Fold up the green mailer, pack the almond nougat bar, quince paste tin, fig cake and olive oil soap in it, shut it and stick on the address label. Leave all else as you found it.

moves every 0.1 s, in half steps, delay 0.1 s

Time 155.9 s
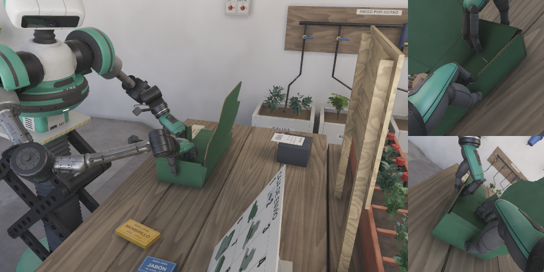C524 R481641509513595530534468588066t515509624i521590626m504591625r488587622l472587609e388611457 L474646543502600501417501556000t514460623i518447625m502450625r487452622l473450610e430616637

R499522493479500510500r500499500
R499526493481500510500r500499500
R500526494484500510500r500499500
R500528494487500510500r500499500
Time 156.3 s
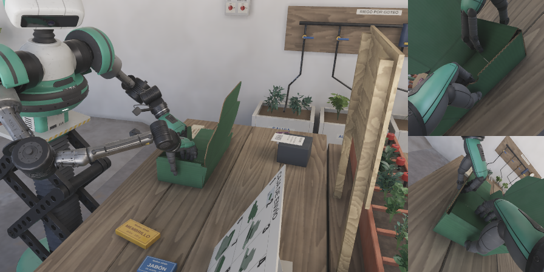C524 R480641508509598518535480591067t515511624i521592625m504593624r488589622l472587609e391607456 L474646543503600501417502556000t514459623i518447625m502450625r487452622l473450610e430616637

hold
hold
hold
Lt498471485i501520490
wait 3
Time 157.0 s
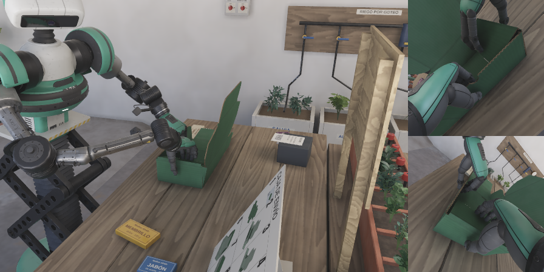C524 R480641508508598517535482592067t515511624i521592625m504593624r488589621l472587609e392607456 L474646543503600501417502556000t514460623i519446625m502450625r487452622l473450610e430616637

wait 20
Lm503512493
hold
hold
Lm501510495
hold
hold
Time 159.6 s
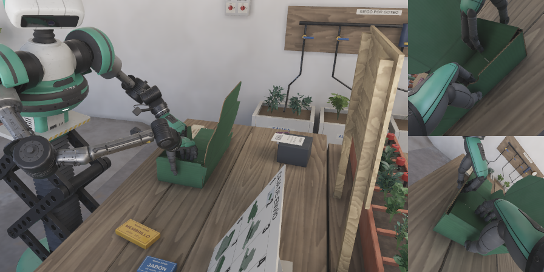C524 R480641508508598516535482592067t515511624i521592625m504593624r488589621l472587609e392607456 L474646544503600501417502555000t515460623i520446625m504450625r487452622l473450610e430616637

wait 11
Lt498472486
hold
hold
hold
R499528493494500506500
R500520497504500501500t500499500l500501500
R503510500517500497500t500497500i500496500m500495501r499500500l500503500
R503504503527500493500t500494500i500497500m500497501r500502500l500504499
R503498503530500491500t500494500
